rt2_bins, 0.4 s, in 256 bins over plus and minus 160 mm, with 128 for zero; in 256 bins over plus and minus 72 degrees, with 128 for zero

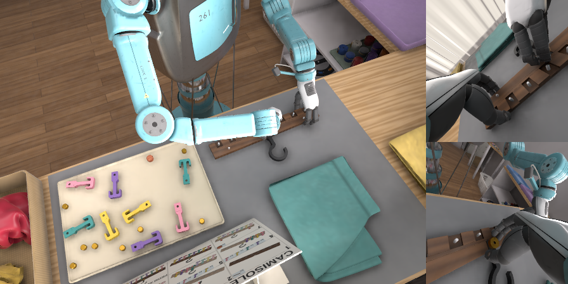R 433 -94 31, 1 -1 -100, -15 99 -1, 34, tips 15 22 124, 24 71 125, 7 71 125. L 487 43 17, 0 0 -100, -88 47 0, 50, tips 15 -15 124, 21 -79 126, 4 -80 125. Base. Camera 651 -587 880, -34 35 -87, 77 63 -5

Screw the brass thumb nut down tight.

0 128 128 128 129 128 206 163 128 128 128 128 128 128 128 128 128 128 128 128 128 128 128 162 128 128 128 128 128 128 128 128 128 128 128 128
